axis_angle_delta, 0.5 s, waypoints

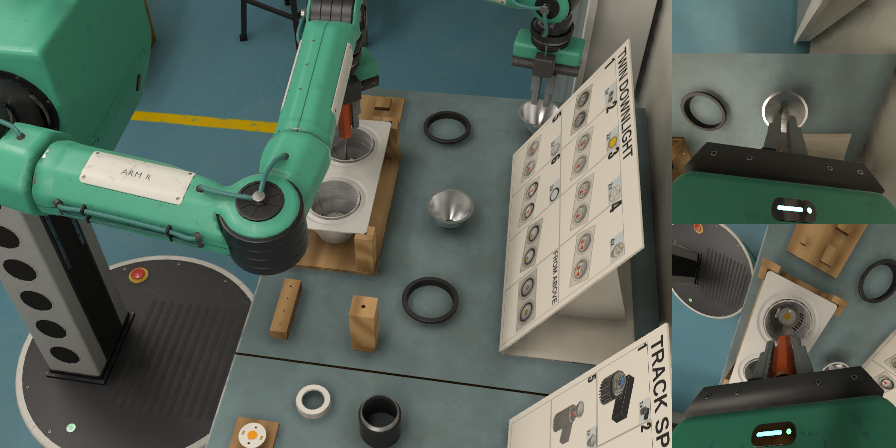R 490 70 946, 0 2 -100, 82 57 1, 25. L 806 252 881, 0 0 -100, 98 -17 0, 9. Base. Camera 738 -957 1868, -18 65 -74, 98 19 -6

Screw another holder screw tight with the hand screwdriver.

right position: 0.0 0.0 0.3; rotation: -0.01 0.10 0.99 2.0; gripper: 0.0
left position: 0.0 -0.1 0.0; gripper: 1.0
base: 0.0 0.0 0.0
